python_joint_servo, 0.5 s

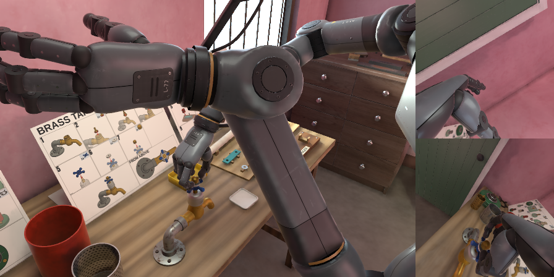R joints 49 58 -68 110 63 -42 7, 549 -79 171, 0 -1 -100, 54 84 -1, 14, tips 17 25 107, 26 67 109, 6 44 74, -13 40 67. L joints 26 13 -8 123 -33 -60 128, 620 245 625, 93 -33 17, -33 -94 -2, 96, tips 17 13 122, 29 -106 123, 6 -107 125, -18 -107 121. Torso joints 783. Base. Camera 408 544 721, 14 -82 -55, -98 -17 0
right.servo_j([0.854, 1.008, -1.186, 1.920, 1.103, -0.739, 0.116])
right.gripper.move(0.014)
right.move_thumb(0.017, 0.025, 0.107)
right.move_index(0.026, 0.067, 0.109)
right.move_middle(0.006, 0.044, 0.074)
right.move_ring(-0.013, 0.040, 0.067)
left.servo_j([0.450, 0.231, -0.134, 2.145, -0.576, -1.049, 2.228])
left.gripper.move(0.096)
left.move_thumb(0.017, 0.013, 0.122)
left.move_index(0.029, -0.106, 0.123)
left.move_middle(0.006, -0.107, 0.125)
left.move_ring(-0.018, -0.107, 0.121)
torso.move(0.783)
base.move(0.000, 0.000, 0.000)

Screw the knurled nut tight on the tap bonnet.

right.servo_j([1.017, 0.803, -1.110, 1.504, 1.872, -1.174, -1.207])
right.move_middle(0.006, 0.043, 0.075)
right.move_ring(-0.013, 0.040, 0.066)
left.servo_j([0.453, 0.231, -0.134, 2.141, -0.576, -1.048, 2.229])
